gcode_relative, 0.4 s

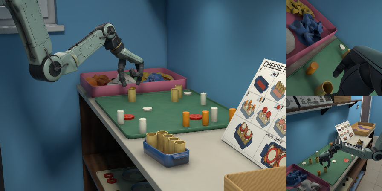R 646 53 92, 0 0 -100, 96 -29 0, 28, tips 19 24 148, 19 89 150, 8 52 90, -13 48 79. Base. Camera -686 -1455 501, 66 71 -23, 73 -68 -2

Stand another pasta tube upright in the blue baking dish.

G91 G1 X-0.7 Y-0.7 Z-8.0 A0.0 B0.0 C0.0 S27.4
